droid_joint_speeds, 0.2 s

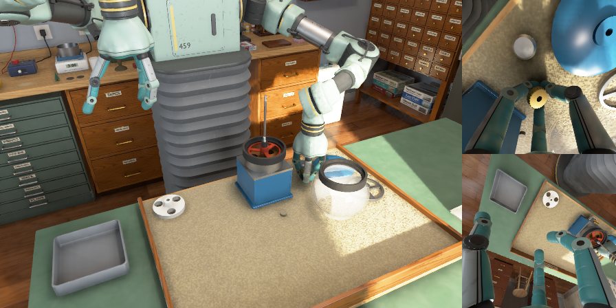R joints 111 41 -90 95 -118 127 98, 498 -224 1137, 0 0 -100, -6 100 0, 75, tips 0 -90 144, 20 12 147, -20 12 147. L joints 63 41 -82 105 -144 103 116, 461 198 807, 0 -1 -100, 8 100 -1, 1, tips 0 11 147, 7 -3 147, -7 -4 147. Torso joints 382. Base. Camera 1120 -246 1393, -80 26 -55, 33 94 -3

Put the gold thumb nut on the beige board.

[-0.01, -0.02, 0.01, -0.01, 0.00, 0.00, 0.01, 0.48, 0.000, 0.000, 0.000, 0.000, 0.000, 0.000, 0.000, 0.000, 0.000, 0.00, 0.02, 0.00, 0.00, 0.01, -0.01, -0.02, 1.00, 0.000, 0.000, 0.000, 0.000, 0.000, 0.000, 0.000, 0.000, 0.000, 0.000, 0.000, 0.000, 0.00]
